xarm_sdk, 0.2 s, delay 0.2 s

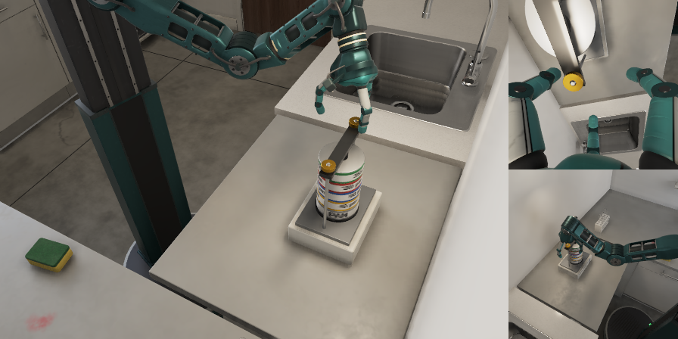R 566 277 287, 0 0 -100, -91 41 0, 112, tips 0 -63 153, 56 32 153, -56 32 153. Base. Camera 1064 -404 932, -56 43 -71, 66 74 -7
arm.set_servo_cartesian([566.4, 276.9, 286.5, -179.9, -0.1, -114.2])
arm.set_gripper_position(642)
arm.move_thumb(0.0, -63.5, 152.9)
arm.move_index(55.8, 32.2, 152.6)
arm.move_middle(-55.9, 32.3, 152.7)
base.move(0.0, 0.0, 0.0)

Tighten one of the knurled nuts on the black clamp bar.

arm.set_servo_cartesian([584.2, 263.6, 287.6, -179.8, 0.2, -96.0])
arm.set_gripper_position(471)
arm.move_thumb(0.0, -51.5, 152.9)
arm.move_index(40.6, 23.2, 152.6)
arm.move_middle(-40.7, 23.3, 152.6)
